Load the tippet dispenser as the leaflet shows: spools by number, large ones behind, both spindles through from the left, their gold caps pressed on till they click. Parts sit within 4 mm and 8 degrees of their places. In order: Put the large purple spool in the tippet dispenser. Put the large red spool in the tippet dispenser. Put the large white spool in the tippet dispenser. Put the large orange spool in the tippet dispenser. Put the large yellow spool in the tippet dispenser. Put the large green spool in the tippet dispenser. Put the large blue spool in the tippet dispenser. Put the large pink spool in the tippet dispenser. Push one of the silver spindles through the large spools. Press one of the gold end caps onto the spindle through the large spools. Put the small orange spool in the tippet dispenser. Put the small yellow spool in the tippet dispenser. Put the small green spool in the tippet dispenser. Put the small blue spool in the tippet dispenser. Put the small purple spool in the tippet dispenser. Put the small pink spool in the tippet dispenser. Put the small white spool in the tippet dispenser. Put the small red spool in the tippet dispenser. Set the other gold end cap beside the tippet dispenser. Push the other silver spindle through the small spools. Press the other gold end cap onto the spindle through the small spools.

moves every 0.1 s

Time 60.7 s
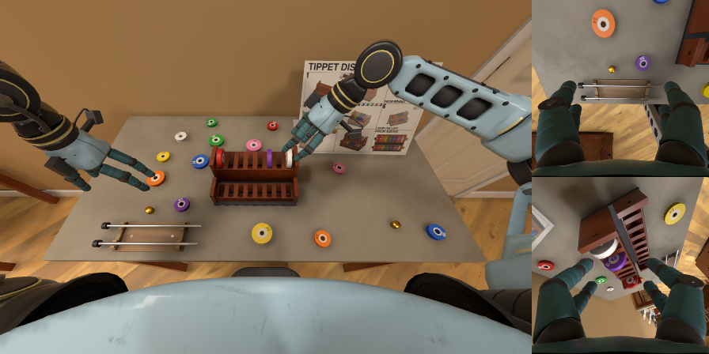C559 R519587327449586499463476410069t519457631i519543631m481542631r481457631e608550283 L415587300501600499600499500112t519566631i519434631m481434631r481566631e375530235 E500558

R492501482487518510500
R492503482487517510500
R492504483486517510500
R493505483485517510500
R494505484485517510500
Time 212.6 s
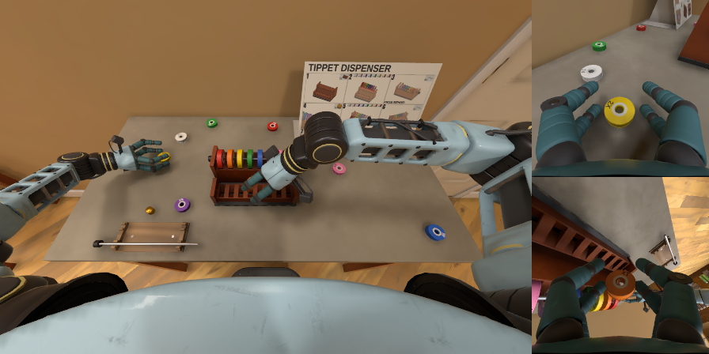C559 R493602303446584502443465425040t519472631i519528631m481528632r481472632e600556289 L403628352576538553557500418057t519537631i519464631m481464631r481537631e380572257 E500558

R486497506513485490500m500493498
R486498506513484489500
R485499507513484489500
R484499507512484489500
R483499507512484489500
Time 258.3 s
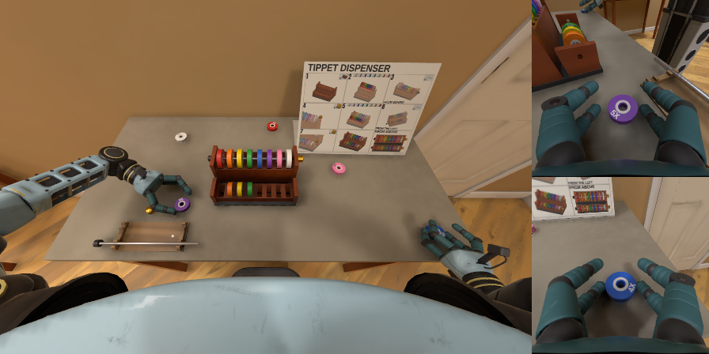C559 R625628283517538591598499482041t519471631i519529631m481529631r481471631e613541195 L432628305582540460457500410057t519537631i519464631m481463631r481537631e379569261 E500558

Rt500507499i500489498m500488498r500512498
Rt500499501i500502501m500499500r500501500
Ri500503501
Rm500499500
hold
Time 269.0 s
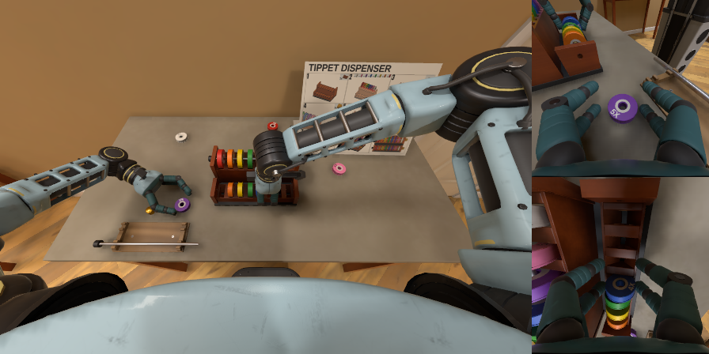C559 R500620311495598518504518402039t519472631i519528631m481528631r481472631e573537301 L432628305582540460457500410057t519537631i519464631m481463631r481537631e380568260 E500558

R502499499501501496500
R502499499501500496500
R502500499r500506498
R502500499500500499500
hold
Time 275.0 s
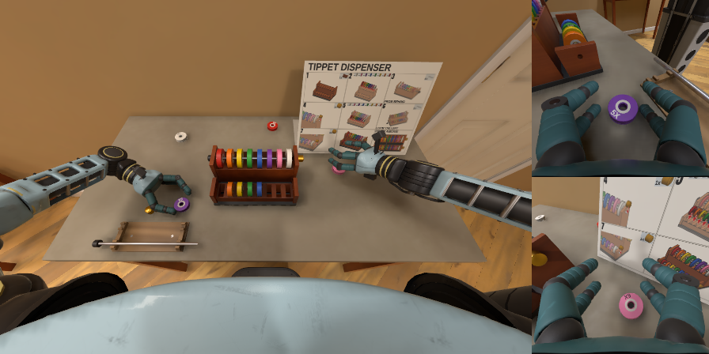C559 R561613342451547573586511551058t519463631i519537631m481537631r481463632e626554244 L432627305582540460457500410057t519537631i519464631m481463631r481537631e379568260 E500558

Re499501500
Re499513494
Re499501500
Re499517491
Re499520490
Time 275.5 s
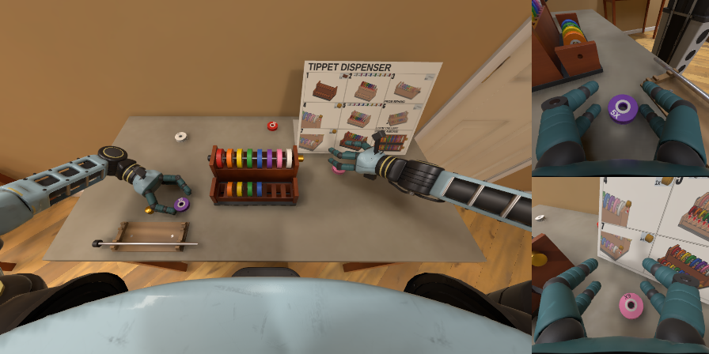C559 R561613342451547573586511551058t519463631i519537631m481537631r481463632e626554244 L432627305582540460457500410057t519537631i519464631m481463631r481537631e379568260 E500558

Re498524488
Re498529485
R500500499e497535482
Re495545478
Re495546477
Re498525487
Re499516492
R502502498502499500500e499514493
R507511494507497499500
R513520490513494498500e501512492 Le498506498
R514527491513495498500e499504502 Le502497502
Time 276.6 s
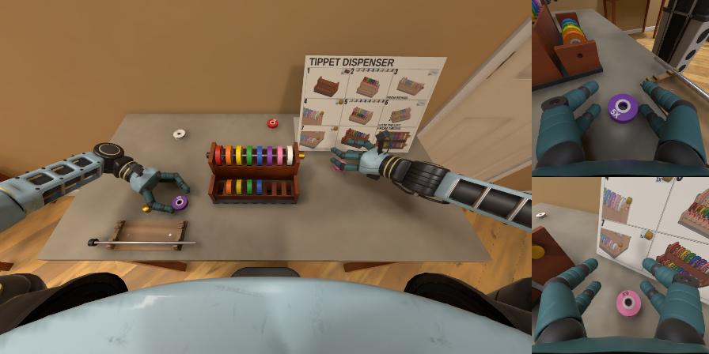C559 R562611341448545573584508554058t519463631i519537631m481537631r481463632e627553242 L432623305582541461457500410057t519537631i519464631m481463631r481537631e378566259 E500558

R513529496512498499500e497511503 Le506489506
R515533503e495526498
R514534504e493542487
Re474593447
R516523499e477582446
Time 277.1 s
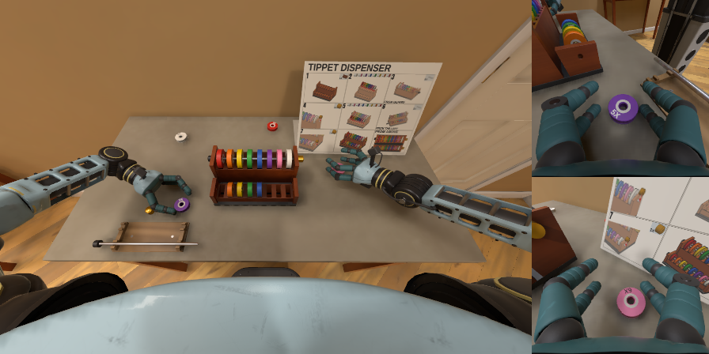C559 R560622340443538573580503560058t519463631i519537631m481537631r481463632e625562243 L432628305582540460457500410057t519537631i519464631m481463631r481537631e379568260 E500558

Re479569449
R511506498501503499500e480558457
Re481553463
Re481552465
Re481551465
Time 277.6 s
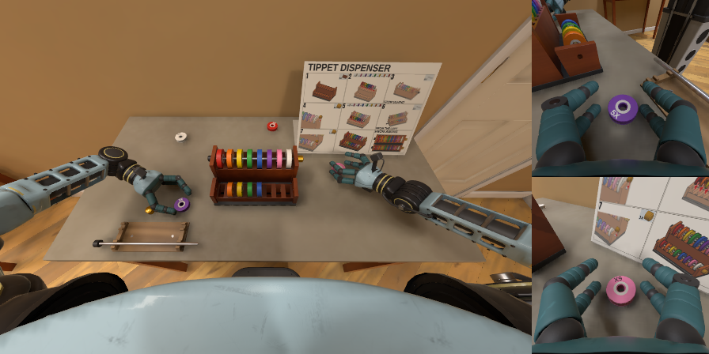C559 R565626340447537576583501556058t519463631i519537631m481537631r481463632e625567239 L432628305582540460457500410057t519537631i519464631m481463631r481537631e379568260 E500558

Re481550465
Re481550465
hold
hold
L501501497
L502503495i500501500m500501500r500499500
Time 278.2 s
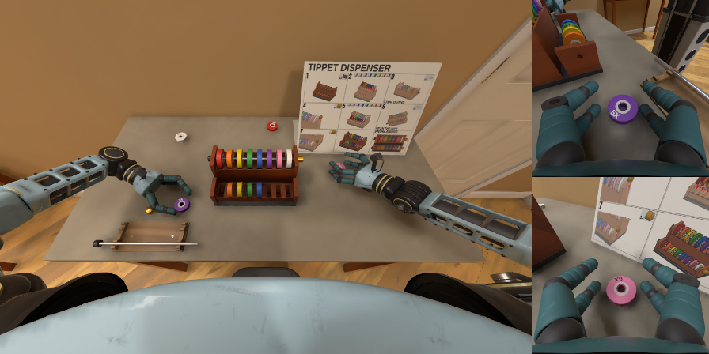C559 R565626340447537576582501557058t519463631i519537631m481537631r481463632e625567239 L432628305582540460457500410057t519537631i519464631m481463631r481537631e379568260 E500558

L502503494t500493499i500510499m500510499r500490499
L501503495t500496500i500503500m500504500r500497500
Lt500490499i500514498m500514498r500486498
Lt500501500i500498500m500498500r500502500
hold
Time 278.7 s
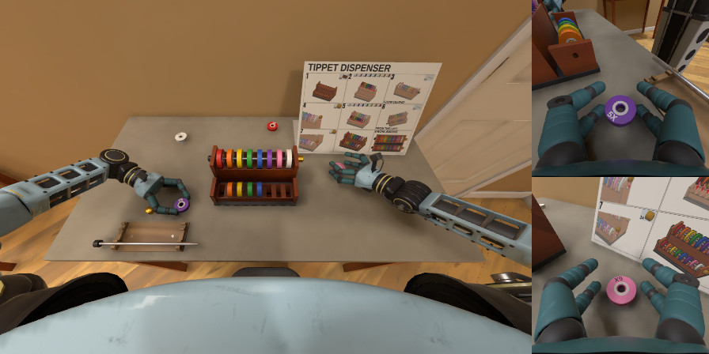C559 R565626340447537576582501557058t519463631i519537631m481537631r481463632e625567239 L432629304582540460457500410043t519530631i519471630m481470630r481530631e379568260 E500558

Lt500503500i500496501m500497501r500503500
hold
Lt500497500i500504500m500504500r500496500
Lt500489498i500517496m500517496r500483496
Lt500479495i500531490m500531490r500469490
Lt500479493i500532487m500533487r500466487
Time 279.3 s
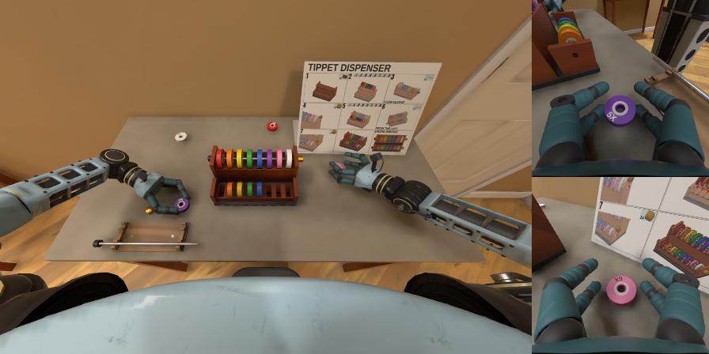C559 R565626340447537576582501557058t519463631i519537631m481537631r481463632e625567239 L432629304582540460457500410022t519521629i519483628m481472630r481527630e379568260 E500558

Lt500507502i500489503m500500501r500501501
Lm500499501
hold
Lt500505501
L500500498m500502500
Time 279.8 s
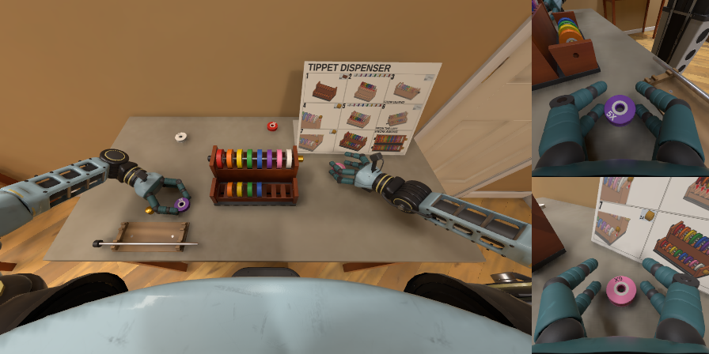C559 R565626340447537576582501557058t519463631i519537631m481537631r481463632e625567239 L432629304582540460457500410038t519528631i519474631m481470632r481529631e379568260 E500558

hold
Lm500503500
hold
L500496499m500504499
L500489499
L501482499m500504499r500499500
L501478499
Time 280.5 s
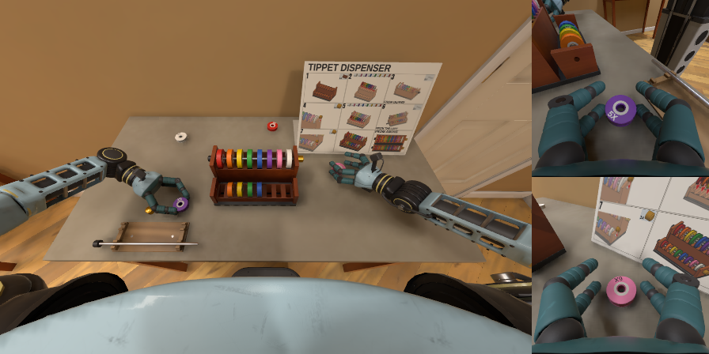C559 R565626340447537576582501557058t519463631i519537631m481537631r481463632e625567239 L432626303582541461457500410039t519528631i519472631m481472631r481530632e378566259 E500558

L501481498r500497499
hold
hold
Lr500497499
Lr500496499
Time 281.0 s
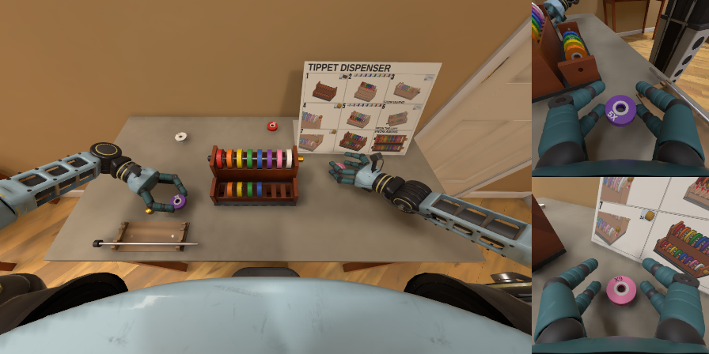C559 R565626340447537576582501557058t519463631i519537631m481537631r481463632e625567239 L433621303582541461457500410039t519528631i519472631m481472631r481530631e377564257 E500558

hold
L502498499500500501500r500496500
L508490499501499503500
L517480499501498507500m500504499r500496500
L527471498502497512500
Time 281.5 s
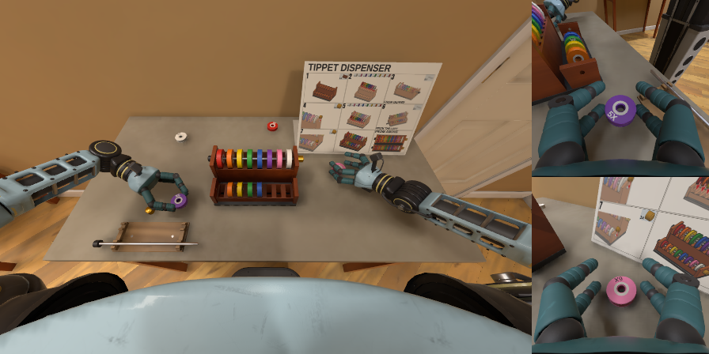C559 R565626340447537576582501557058t519463631i519537631m481537631r481463632e625567239 L435619303581543461458499409039t519528631i519472631m481472631r481529631e376563256 E500558

L535467497503496516500r500495499
L538468497505495519500
L538471496505494520500
L537476498505494520500
L537480499505494520500r500495499
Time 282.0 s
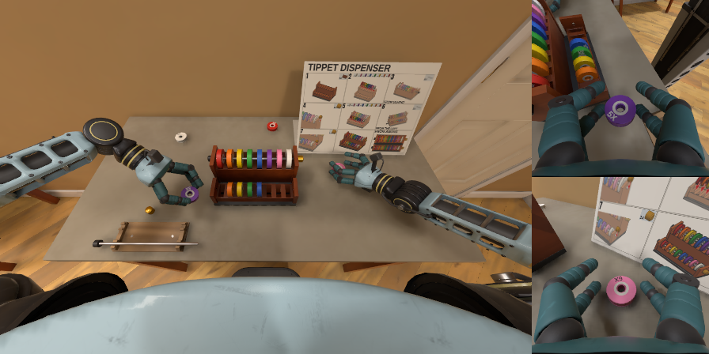C559 R565626340447537576582501557058t519463631i519537631m481537631r481463632e625567239 L449607303569566470465494407039t519528631i519472631m481471631r481529631e374557254 E500558

L537484501505493520500
L537487502506493520500
L537489501506492520500r500495499e513498533
L537491501507492520500
L537493501507492519500
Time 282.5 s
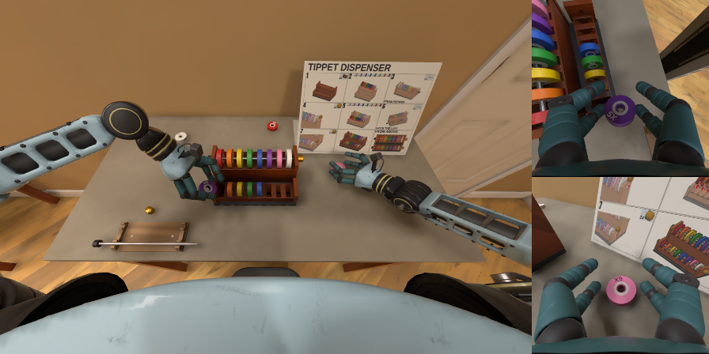C559 R565626340447537576583501556058t519463631i519537631m481537631r481463632e625567239 L464602304549585481476492403039t519528631i519472631m481471631r481528631e379556265 E500558

L537495502507492519500m500505500
L537497503508492519500r500494500
L538498504508491519500
L538499504509491519500
L539501505509491518500r500495499
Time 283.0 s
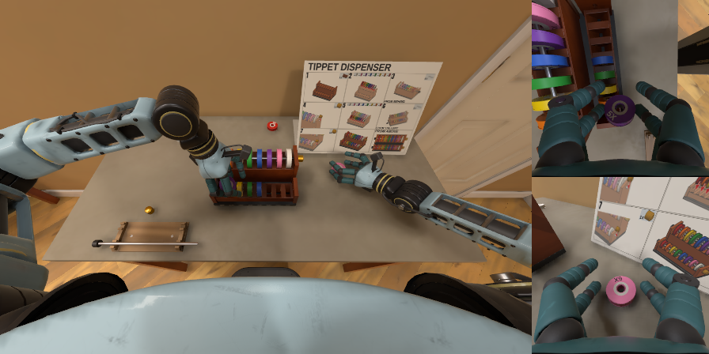C559 R565626340447537576583501556058t519463631i519537631m481537631r481463632e625567239 L480601306524597495489498401039t519528631i519472631m481471632r481528632e394555285 E500558

L540503504510491518500m500506499
L542505505510491518500
L544509505510491518500
L544513506510492517500
L540517506509493515500m500506498
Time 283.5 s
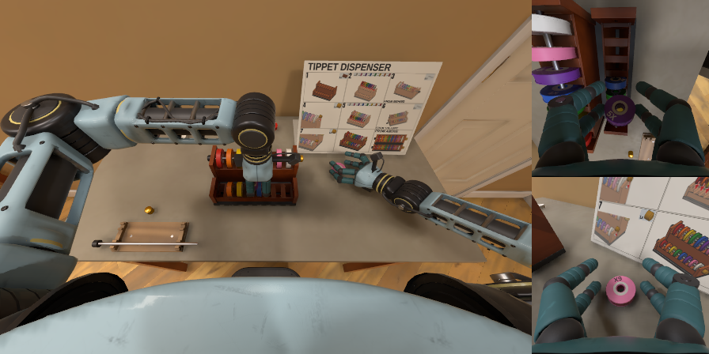C559 R565626340447537576583501556058t519463631i519537631m481537631r481463632e624567239 L497604309497599510501510400039t519528631i519472631m481471632r481528631e422551301 E500558

L532520505508494512500r500495498
L520523504506496508500m500506498
L510523503504498504500
L503520502m500506499
L500516502e503503500
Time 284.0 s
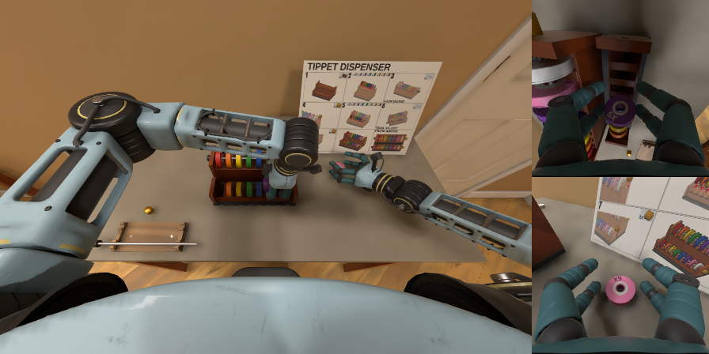C559 R564626340447537576582501557058t519463631i519537631m481537631r481463632e624567239 L505613311484597517505518402039t519528631i519472631m481472631r481528631e438553304 E500558

hold
hold
L499500499r500494499
hold
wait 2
Lr500494500
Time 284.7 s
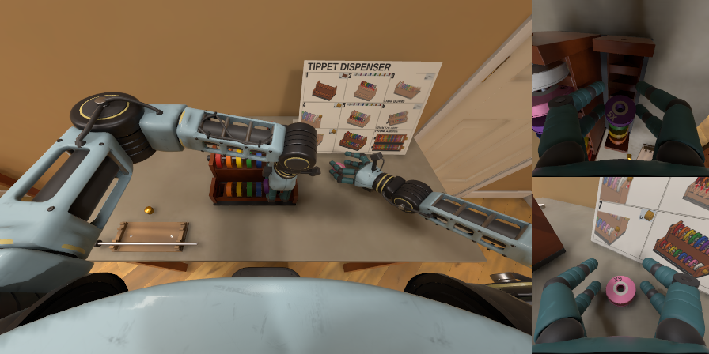C559 R564626340447537576582501557058t519463631i519537631m481537631r481463632e624567239 L506615311484597517505518402039t519528631i519472631m481472631r481528631e438553304 E500558

hold
L498500499
Lm500506500
hold
hold
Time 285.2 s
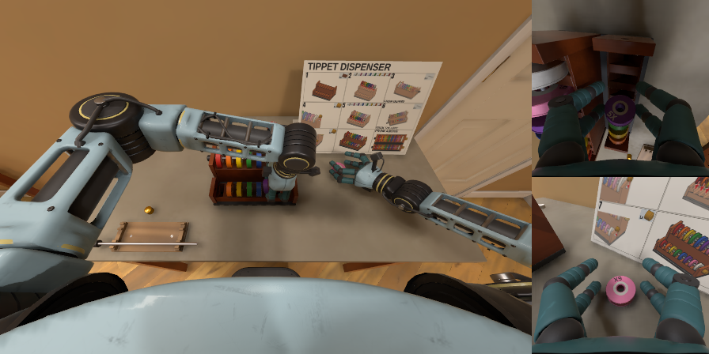C559 R564626340447537576582501557058t519463631i519537631m481537631r481463632e624567239 L505616311484597517505518402039t519528631i519472631m481472631r481528631e438553304 E500558

hold
L499500499500499500500
L498502499500498500500
L498504498500498499500
L498505499m500507498r500494498
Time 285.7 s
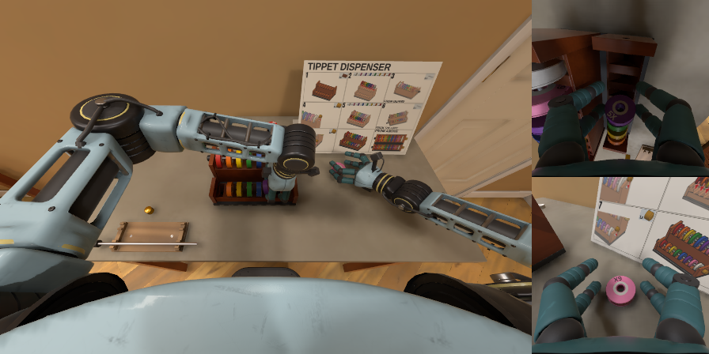C559 R564626340447537576582501557058t519463631i519537631m481537631r481463632e624567239 L505616311485597517507518402039t519528631i519472631m481472632r481528632e437553304 E500558

L498504499
L498504499
L498504499
L499504498r500493499
L499504499m500506499
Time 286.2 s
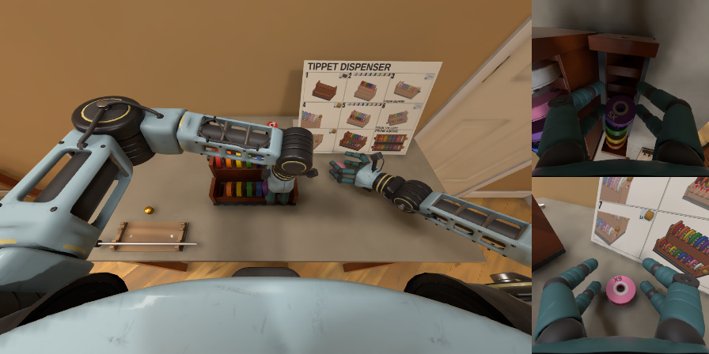C559 R564626340447537576582501557058t519463631i519537631m481537631r481463632e624567239 L505618311485597517507518402039t519528631i519472631m481472631r481529631e437554304 E500558

L499504499
L499503499
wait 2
Lr500492499
hold
Lm500506498
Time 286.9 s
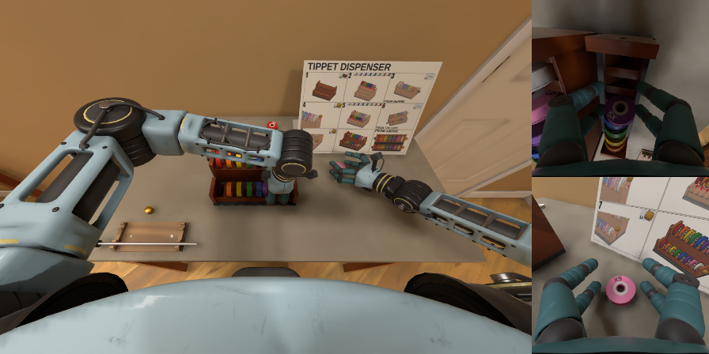C559 R564626340447537576582501557058t519463631i519537631m481537631r481463632e624567239 L505619311485597517507518402039t519528631i519472631m481472631r481528631e437555304 E500558

hold
L499499499500500498500
L499499499501500497500m500506499
L500499499501501496500
L500500499501501495500
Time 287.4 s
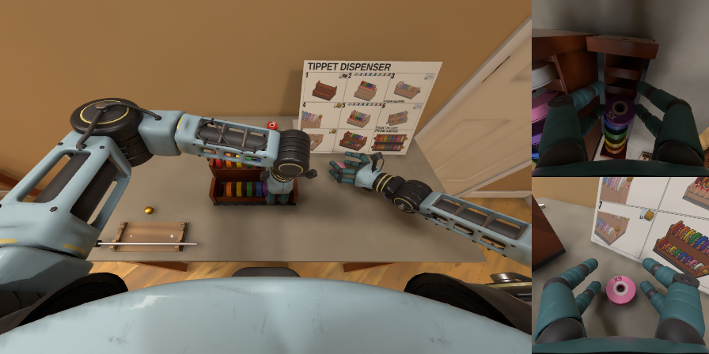C559 R564626340447537576582501557058t519463631i519537631m481537631r481463632e624567239 L505619311488598518507518402039t519528631i519472631m481471631r481528631e436555303 E500558

L500500499500501495500
L500500498500501495500m500507499
L500499498500501495500
L500499499500501495500r500494498
L500499499500501495500
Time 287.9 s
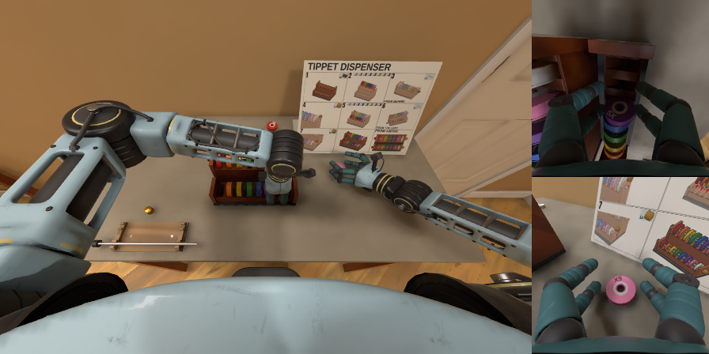C559 R565626340447537576582501557058t519463631i519537631m481537631r481463632e624567239 L506619311495598518507518402039t519528631i519472631m481471631r481528631e432556303 E500558

L500499499500501495500
Lm500508499r500494499
hold
hold
Lt500506500i500494500m500501499r500500499
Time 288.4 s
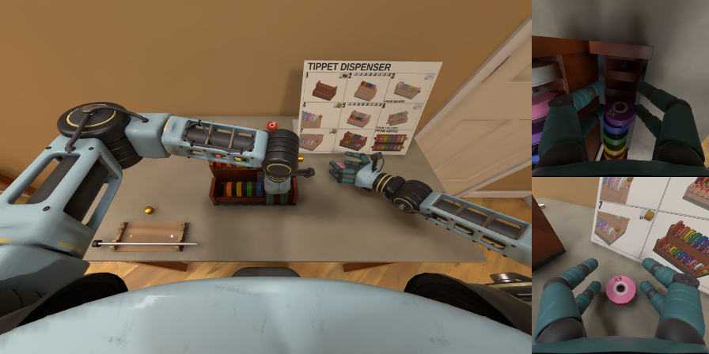C559 R565626340447537576582501557058t519463631i519537631m481537631r481463632e624567239 L506619311499598518507518402040t519528631i519472631m481472631r481528631e430557303 E500558

Lm500500499r500501499
Lm500499500r500502500
Lm500499500r500502500
L499500499m500498500r500503500
Li500499500m500497500r500503500
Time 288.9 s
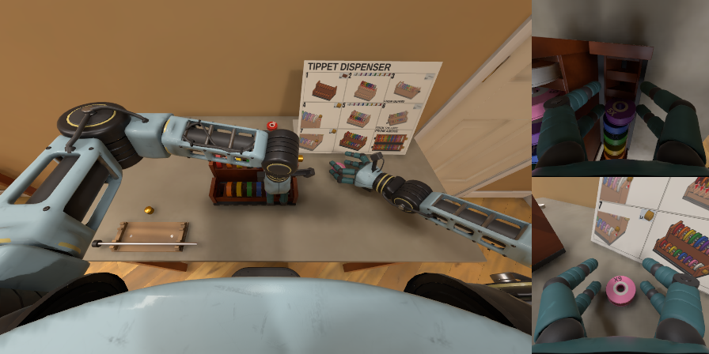C559 R565626340447537576582501557058t519463631i519537631m481537631r481463632e624567239 L506619311499598518507518402051t519534631i519467631m481470631r481532630e430557303 E500558

Lm500496500
hold
hold
hold
hold
L499494499
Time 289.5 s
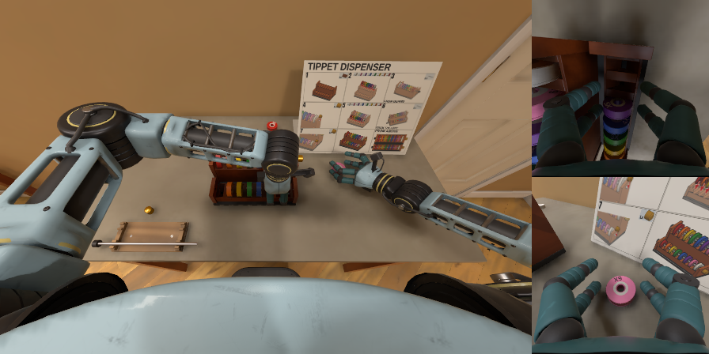C559 R565626340447537576582501557058t519463631i519537631m481537631r481463632e624567239 L506619311499598518507518402051t519534631i519466631m481466631r481533631e430557303 E500558

L499487498
L499477496
L498468496501499499500
L490459502503498497500
L480453511504496495500
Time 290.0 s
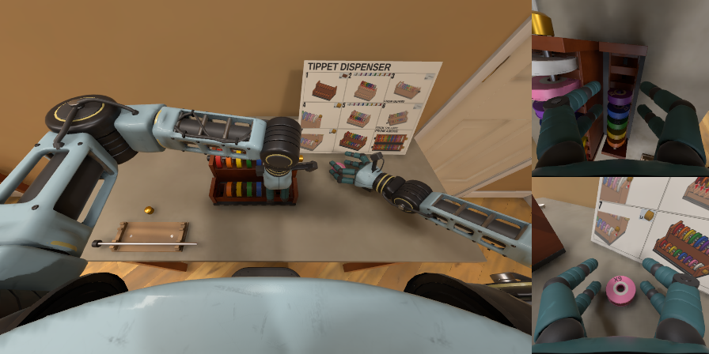C559 R564626340447537576582501557058t519463631i519537631m481537631r481463632e624567239 L505610310500598519508519402051t519534631i519466631m481466631r481533631e429553303 E500558

L468454522506494492500e458480490
L460460530507493490500
L455467537509492488500
L453474540509491487500t500503500i500497500m500497500r500504500
L452479543510490486500
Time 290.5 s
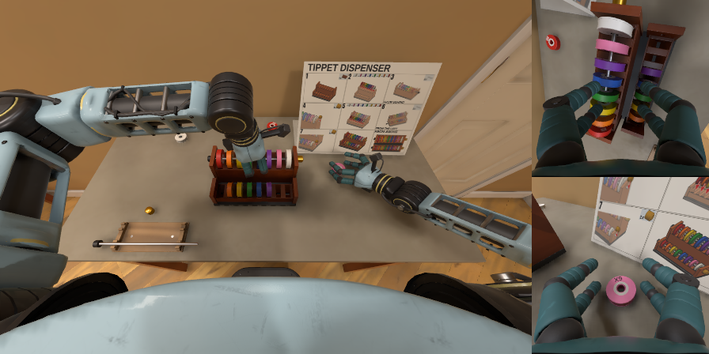C559 R565626340447537576582501557058t519463631i519537631m481537631r481463632e624567239 L490594323512595529521527406052t519534631i519466631m481466631r481534631e408548296 E500558

L453484545510490484500i500497500
L452488546510490483500
L451493546510490482500
L450498545509489481500e461509460
L450504543509489480500
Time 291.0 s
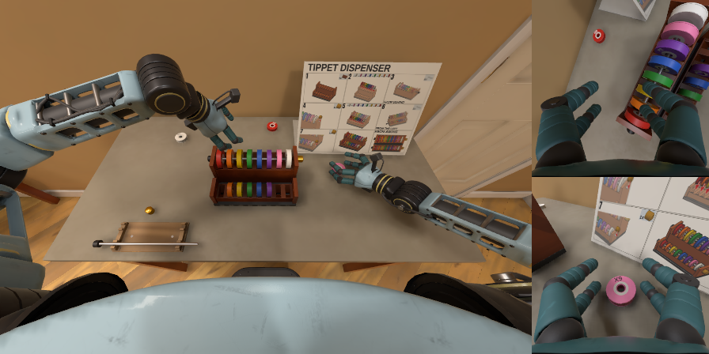C559 R565626340447537576582501557058t519463631i519537631m481537631r481463632e625567239 L471589343529585544541531414057t519537631i519463631m481464631r481537630e389552281 E500558

L450510541509490479500
L450515538509491478500
L448520535508492478500
L446524532508492478500
L445527531507493478500
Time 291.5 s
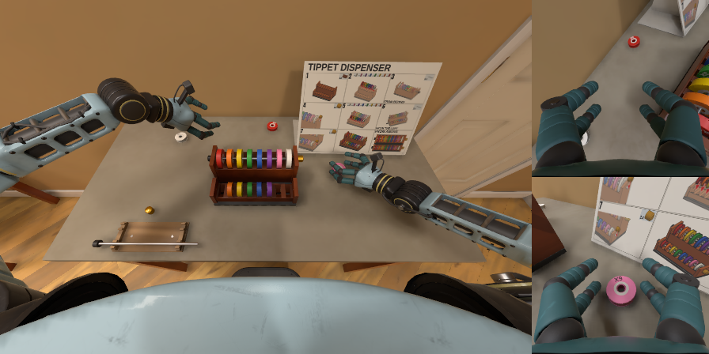C559 R565626340447537576582501557058t519463631i519537631m481537631r481463632e625567239 L451595360547567557560523424057t519537631i519463631m481464631r481537630e379556266 E500558

L445529530506493479500
L445530528506494480500
L445531526505494481500
L445533523505495482500
L446534521505496483500
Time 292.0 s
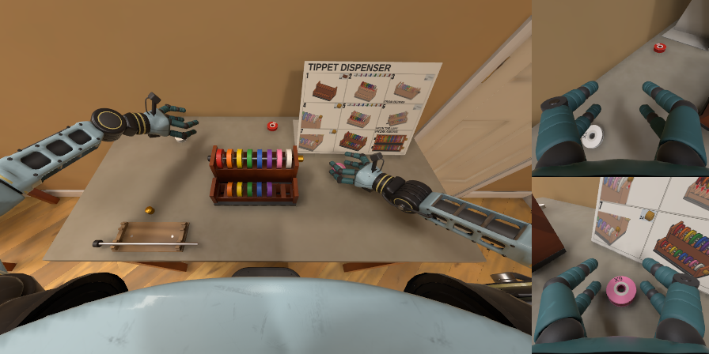C559 R565626340447537576582501557058t519463631i519537631m481537631r481463632e625567239 L429607372558548565571509430057t519537631i519463631m481464631r481537630e379565262 E500558

L450536518504497485500
L456537514504497487500e525543513
L470537508502498491500
L484535503e524533510
L495527501
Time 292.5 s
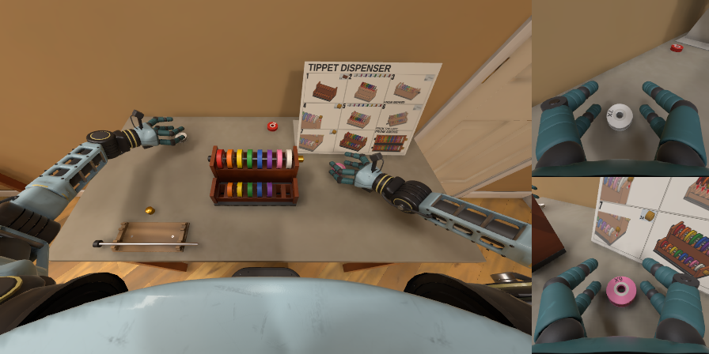C559 R565626340447537576582501557058t519463631i519537631m481537631r481463632e625567239 L412622377564535569574500432057t519537631i519463631m481464631r481537631e388581267 E500558

L500519500
L501510500
hold
hold
hold
hold
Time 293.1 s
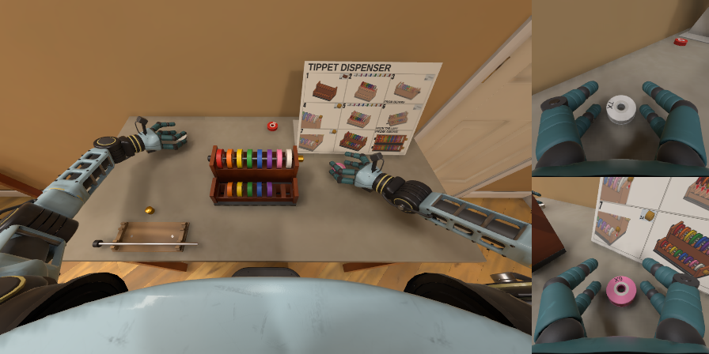C559 R565626340447537576582501557058t519463631i519537631m481537631r481463632e625567239 L412627378563535569574500433057t519537631i519463631m481464631r481537630e391584268 E500558

hold
hold
L501499499
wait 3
R501503498
R502506497t500504500i500496500m500496500r500504500
R502507497t500507499i500490499m500490499r500510499
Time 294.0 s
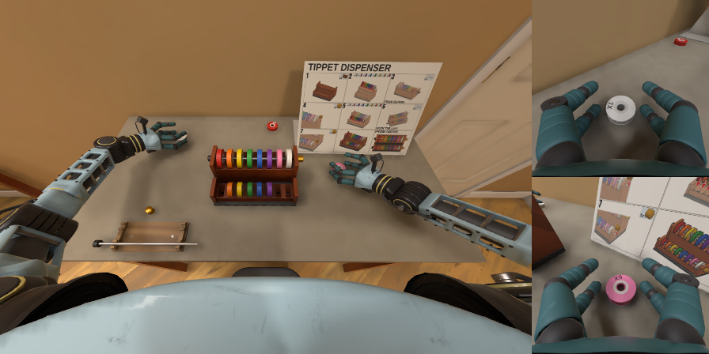C559 R565627340447537576582501557054t519465631i519535631m481536631r481465632e625567239 L412627378563535569574500433057t519537631i519463631m481464631r481537630e391584268 E500558

R502505497t500503500i500497500m500497500r500503500
Rt500508499i500488498m500487498r500512498
Rt500499500i500502500m500502500r500498500
R500500499
Rt500498501i500504501m500503501r500497501
